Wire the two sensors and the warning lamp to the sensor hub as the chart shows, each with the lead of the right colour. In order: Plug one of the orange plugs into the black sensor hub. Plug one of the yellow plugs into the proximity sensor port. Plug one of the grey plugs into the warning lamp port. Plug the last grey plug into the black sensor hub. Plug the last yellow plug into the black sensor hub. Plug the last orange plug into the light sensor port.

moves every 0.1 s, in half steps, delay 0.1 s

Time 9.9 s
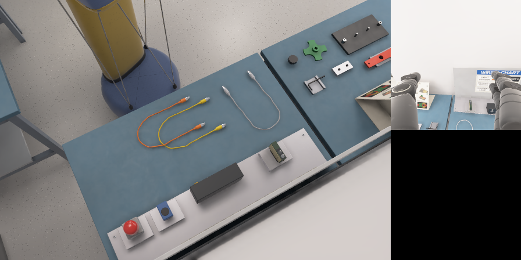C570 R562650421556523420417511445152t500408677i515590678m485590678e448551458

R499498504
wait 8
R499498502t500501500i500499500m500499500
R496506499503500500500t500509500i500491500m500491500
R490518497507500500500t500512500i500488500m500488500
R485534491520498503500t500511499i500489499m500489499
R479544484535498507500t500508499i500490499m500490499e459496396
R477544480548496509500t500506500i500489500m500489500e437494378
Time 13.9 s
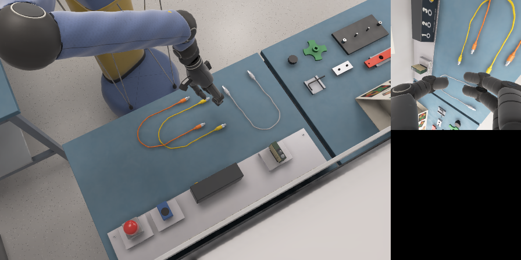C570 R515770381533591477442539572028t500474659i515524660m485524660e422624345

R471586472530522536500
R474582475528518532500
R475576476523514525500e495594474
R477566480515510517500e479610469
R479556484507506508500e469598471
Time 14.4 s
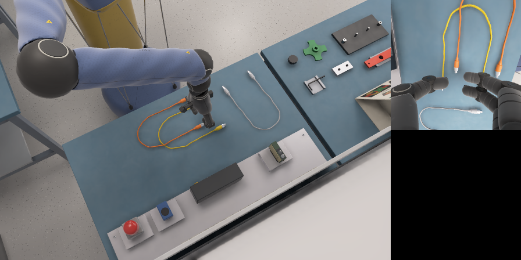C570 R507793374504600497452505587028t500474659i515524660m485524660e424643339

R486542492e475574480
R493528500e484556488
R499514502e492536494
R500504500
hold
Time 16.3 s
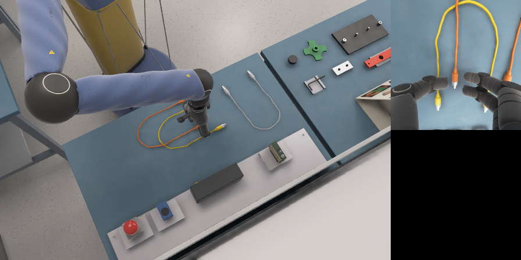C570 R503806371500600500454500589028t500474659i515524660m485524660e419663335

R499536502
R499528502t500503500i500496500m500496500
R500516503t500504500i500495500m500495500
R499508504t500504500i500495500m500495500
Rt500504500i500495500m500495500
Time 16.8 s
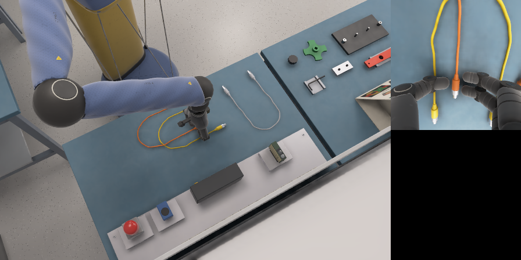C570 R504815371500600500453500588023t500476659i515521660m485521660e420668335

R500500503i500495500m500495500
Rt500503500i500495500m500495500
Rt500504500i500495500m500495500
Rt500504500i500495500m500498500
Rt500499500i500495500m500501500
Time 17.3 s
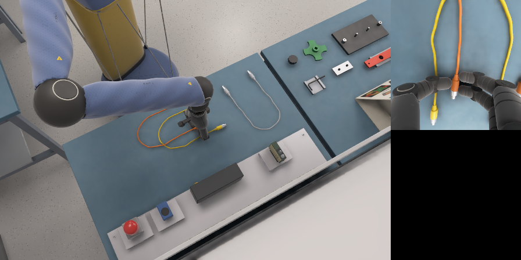C570 R504815371500600500453500588011t500481659i515514660m485515660e421669335

R498500503t500503498i500497499m500496499
Rt500510495i500493496m500491496
Rt500516491i500489493m500486493
Rt500517490i500487493m500486493
hold
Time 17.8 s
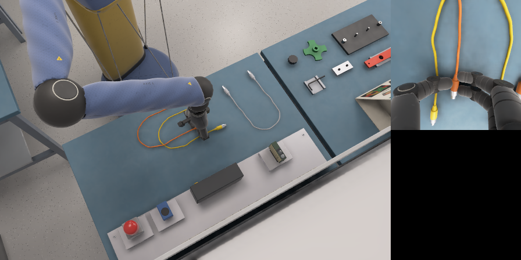C570 R504815371500600500453500588007t500483658i515511660m485513660e420669335

R500496503m500486493
R500488503
R499476502
R499462494500506500500e487480497
R499452484500516500500e482472497
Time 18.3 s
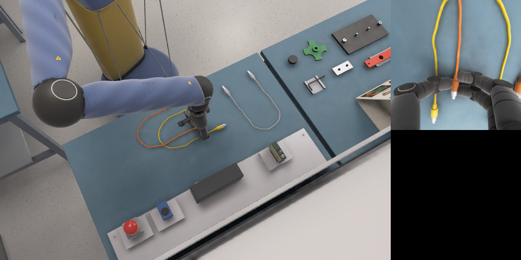C570 R503813371500600500453500588006t500483658i515511660m485513660e420668335

R499454469500532500500
R496466456500548500500
R493480450498562499500
R495486448498570499500e466512492
R495492451500572500500e470514492
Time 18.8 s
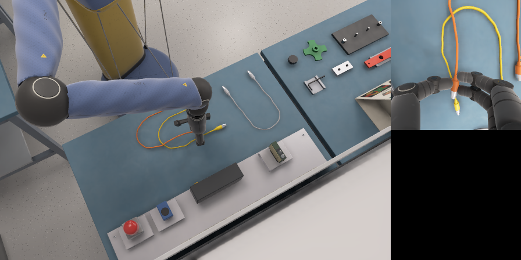C570 R503804361501600500486501599006t500483658i515511660m485513660e412664333

R495494451500572500500e476516495
R497496452500572500500e481518495
R498498450500572500500e479518494
R497498452500566500500
R500496454500560500500
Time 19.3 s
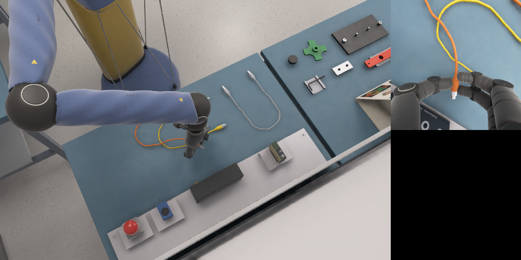C570 R502804348501600500550500586006t500483658i515511660m485513660e406668331

R503498460500552500500
R506496459500544500500
R508496460500536500500
R509496462499526502500e512506501
R512498464499514502500e514504501
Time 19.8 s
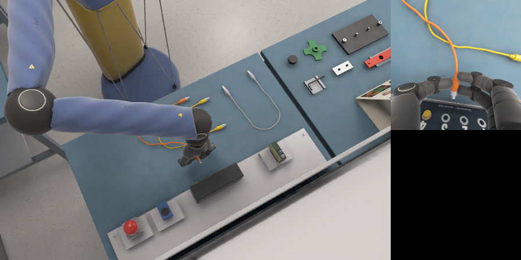C570 R503803335500600500583500555006t500483658i515511660m485513660e404671331

R514496468e514504501
R510496480e512506501
R507494488498500499500e509500502
R502498497
hold
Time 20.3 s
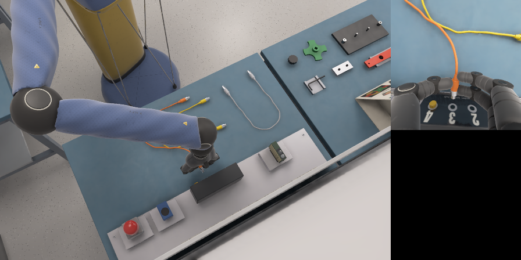C570 R505804328500600500587500550006t500483658i515511660m485513660e407671331

hold
hold
hold
R505498494500498500500
R510500487
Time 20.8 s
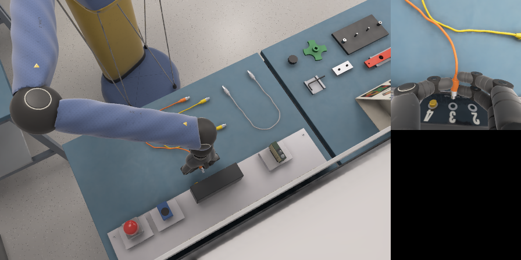C570 R506804328500600500587500550006t500483658i515511660m485513660e407671331

R512500484500498500500
R511498486
R508498486
R506502489
R506500489
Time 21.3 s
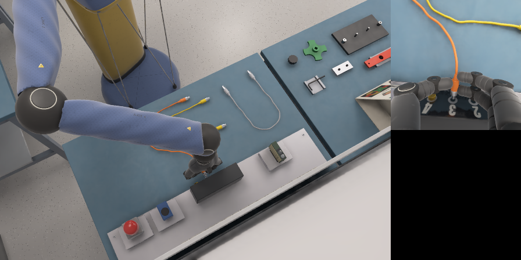C570 R508804323500600500586500551006t500483658i515511660m485513660e409672332

R506498492
R506494492
R507494488
R508494486
R509496485
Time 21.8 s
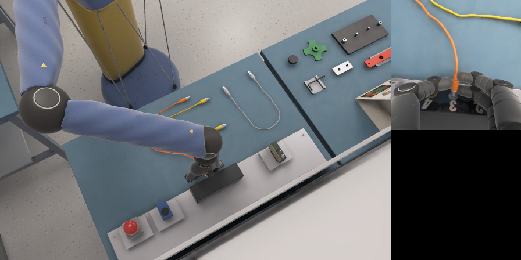C570 R509805321500600500586500551006t500483658i515511660m485513660e411672332

hold
hold
R502496501
R497496508
hold
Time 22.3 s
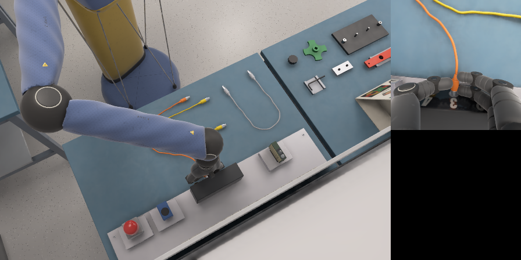C570 R510805320500600500586500551006t500483658i515511660m485513660e412673332

hold
R500496507
hold
hold
hold
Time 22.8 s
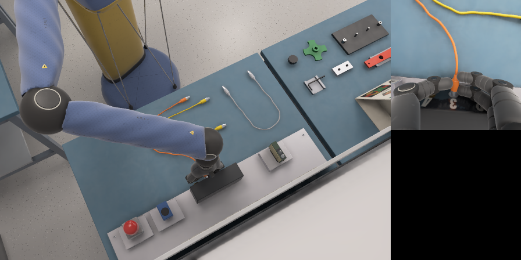C570 R510805320500600500586500551006t500483658i515511660m485513660e411673332

R499496504t500516490m500486492
Rt500511494i500493496m500491495
R500496503t500500498i500505499m500503498
Rt500492500i500512500m500510499
Rt500491501i500513500m500511500
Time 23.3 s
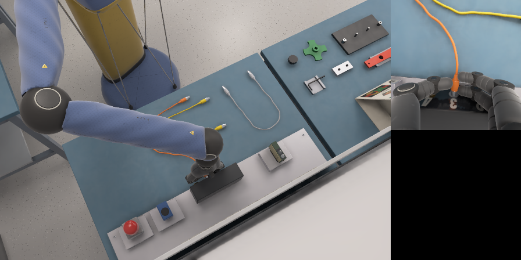C570 R510805320500600500586500551010t500482658i515514659m485515659e411673332

Rt500492501m500509501
Rt500497501i500504501m500504501
hold
R498496503t500501500
R498484506
R496470512500498500500e497484500
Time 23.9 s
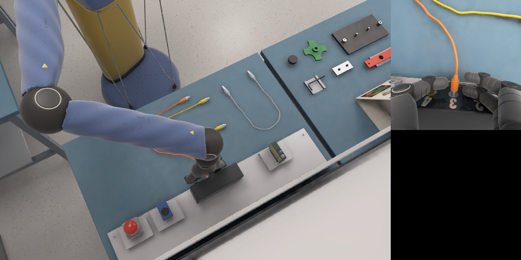C570 R510805320500600500586500551029t500474659i515525660m485525660e411673332

R499456527498488499500
R503450545495474496500
R514460564489454494500
R520482579486440492500
R525498585486430495500e518484503
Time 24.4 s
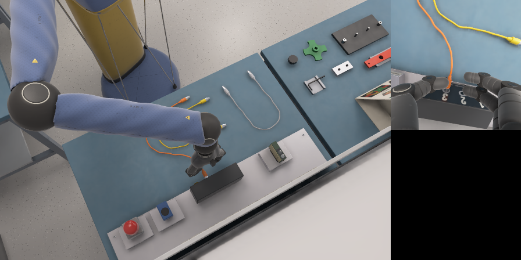C570 R511795328503600496575500566028t500474659i515525660m485525660e408665332

R528502582488426499500e526486505
R530504579492424501500e538484509
R526510578496424505500
R526508578500424510500
R527512576505428514500
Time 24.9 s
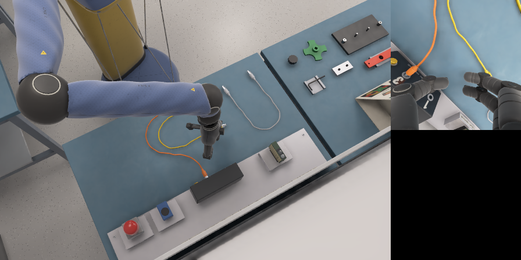C570 R518797349509599492516507598028t500474659i515525660m485525660e416661334

R528516572507438513500e573498523
R524522567506450512500
R520526556504464508500
R513530543504476505500
R506526525502488501500
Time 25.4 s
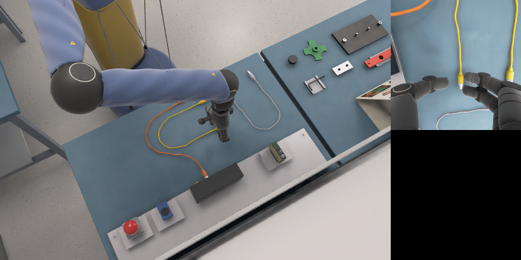C570 R524802367501600499464501593028t500474659i515525660m485525660e434660340

R501518511
R501508506
hold
hold
hold
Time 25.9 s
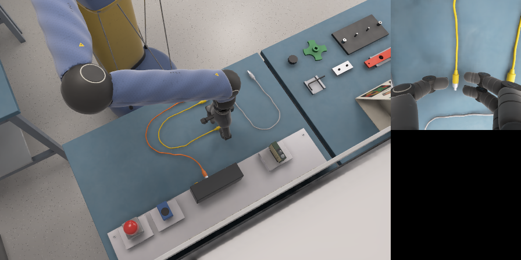C570 R526807370500600500459500591028t500474659i515525660m485525660e437663341

hold
R499498502
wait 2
R499504502
R499512502500498500500
R499522502
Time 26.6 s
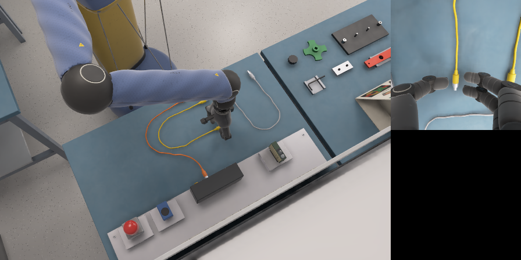C570 R525808370500600500460500591028t500474659i515525660m485525660e437664341

R499526502500498500500
R500526503
R500520503t500504500i500495500m500496500e506514502
R500512503t500505500m500495500e506510502
R500504503i500495500m500495500e506506502
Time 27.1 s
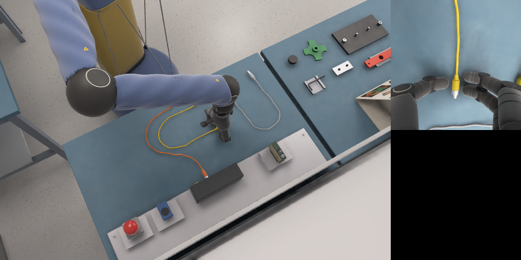C570 R525814369500600500458500591026t500475659i515524660m485524660e439668341

R499500502t500503500i500495500m500495500e500506500
Rt500503500i500495500m500495500e498506499
R499500502i500495500m500495500
Rt500503500i500495500m500495500
Rt500504500i500495500m500498500
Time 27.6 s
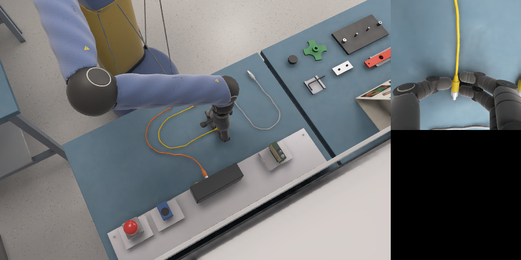C570 R525815369500600500458500591012t500481659i515516660m485516660e439668341

Rt500499500i500495500m500501500
Rt500502499i500498499m500497499
Rt500509495i500493496m500491496
Rt500515491i500489493m500486493
Rt500516490i500488493m500486493
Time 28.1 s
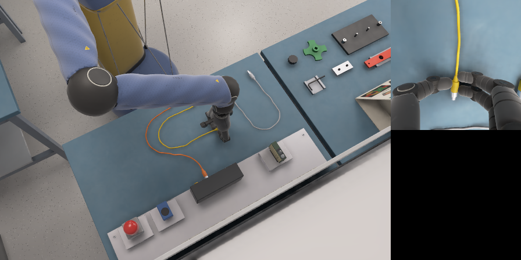C570 R525815369500600500458500591008t500482658i515512660m485514660e439668342

R500496503
R499486504t500515492i500488494
R498472503
R492450497498504499500m500486493
R482432491495510494500
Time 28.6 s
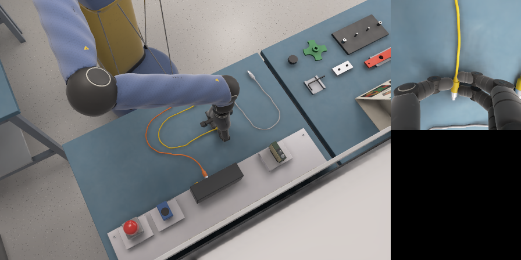C570 R525813369500600500458500591006t500484658i515511659m485514660e438667341

R463426479489520481500
R443436466480528470500t500516491i500487493e380468463
R427452457475534463500
R423468456475536461500
R421480452478540463500
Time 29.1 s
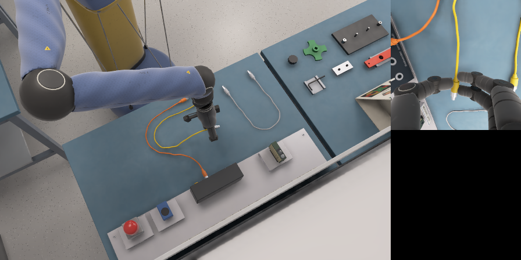C570 R514797362518597485479519596006t500484658i515511659m485514660e414658334

R418486449486546466500e375524482
R414492444496550476500e382518490
R412496440505550484500e391518494
R412498440510550487500e393522498
R414498441511552489500e386542503
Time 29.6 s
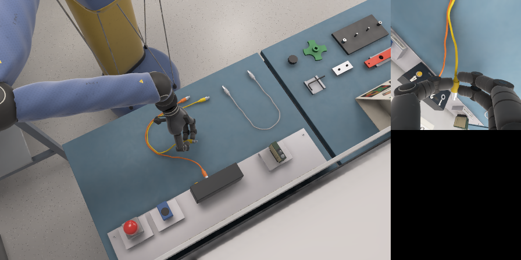C570 R493794346531588465526527593006t500484658i515511659m485514660e382663330

R415498440513552490500
R415502437516550495500
R423500436526546502500
R431502439534540511500e460496507
R442504440538534516500e485490503
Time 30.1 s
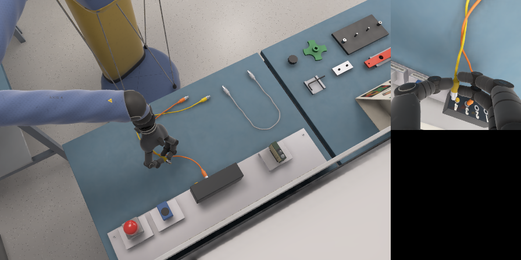C570 R470795329521592467566511574006t500484658i515511660m485514660e357669332

R453508443538530516500e506496499
R467516447533526516500e521504496
R483522449527522514500e539508492
R504528452520518510500e553514490
R518526453512514507500e560514491
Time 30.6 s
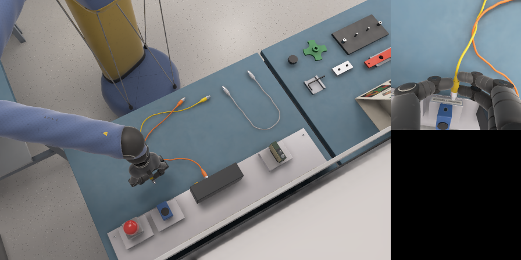C570 R458799315503600495583500556006t500484658i515511660m485514660e358668331

R520518460505508504500
R518506466
R514498478
R508496486
R504496495
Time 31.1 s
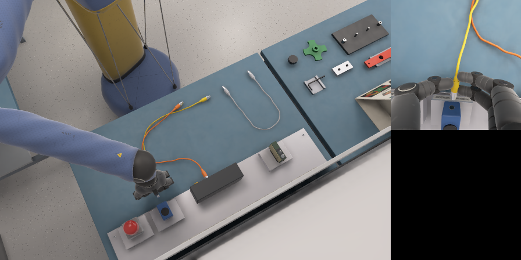C570 R463804304500600501587499550006t500484658i515511660m485514660e368670330

hold
hold
hold
hold
R505496491500498500500
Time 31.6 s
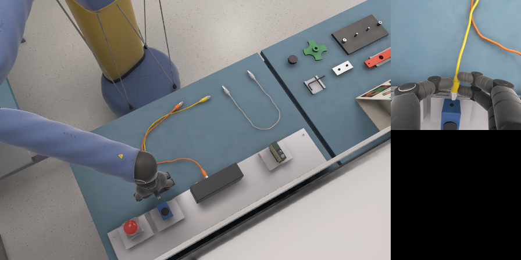C570 R463804304500600500587500550006t500484658i515511660m485514660e369670330

R507496480
R509498482502498501500
R507502488
R505500491
R503498492497500500500
